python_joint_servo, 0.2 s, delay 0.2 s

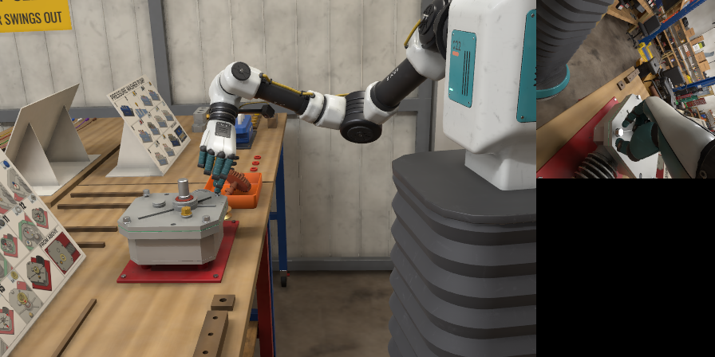R joints 20 45 98 83 -95 -82, 458 -355 1028, 28 1 -96, -4 100 0, 11, tips 15 28 124, 15 66 126, 6 43 74, -10 40 66, -21 39 59. Torso joints 462. Base. Camera 444 833 1442, -8 -94 -32, -99 10 -4
arm.servo_j([0.341, 0.790, 1.708, 1.453, -1.652, -1.433])
arm.gripper.move(0.011)
arm.move_thumb(0.015, 0.028, 0.124)
arm.move_index(0.015, 0.066, 0.126)
arm.move_middle(0.006, 0.043, 0.074)
arm.move_ring(-0.010, 0.040, 0.066)
arm.move_little(-0.021, 0.039, 0.059)
torso.move(0.462)
base.move(0.000, 0.000, 0.000)

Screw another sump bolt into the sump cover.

arm.servo_j([0.333, 0.781, 1.702, 1.442, -1.647, -1.444])
arm.move_index(0.015, 0.066, 0.125)
arm.move_middle(0.006, 0.043, 0.075)
arm.move_ring(-0.010, 0.040, 0.065)
